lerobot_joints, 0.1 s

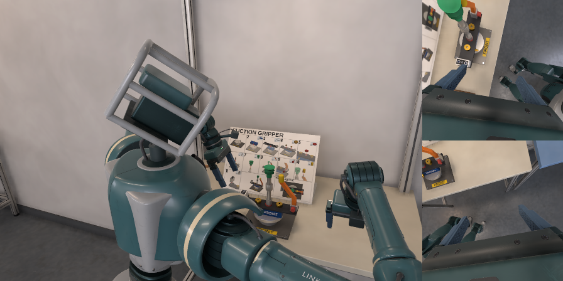R joints 80 81 -62 127 -87 84 18, 399 -300 1104, 34 18 -92, 47 -88 1, 110. L joints 99 67 -89 134 -84 71 8, 365 166 1072, 20 -35 -91, -86 -50 0, 110. Torso joints 438. Base. Camera -257 -634 1644, 52 76 -39, 81 -59 -6
{"right_j1.pos": 80.4, "right_j2.pos": 81.3, "right_j3.pos": -62.1, "right_j4.pos": 127.0, "right_j5.pos": -87.3, "right_j6.pos": 83.9, "right_j7.pos": 18.1, "right_grip.pos": 100, "left_j1.pos": 99.2, "left_j2.pos": 66.9, "left_j3.pos": -88.9, "left_j4.pos": 133.6, "left_j5.pos": -83.9, "left_j6.pos": 70.8, "left_j7.pos": 7.9, "left_grip.pos": 100, "t1.pos": 438.4, "forward.pos": 0.0, "left.pos": 0.0, "turn_left.pos": 0.0}

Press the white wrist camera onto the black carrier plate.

{"done": true}
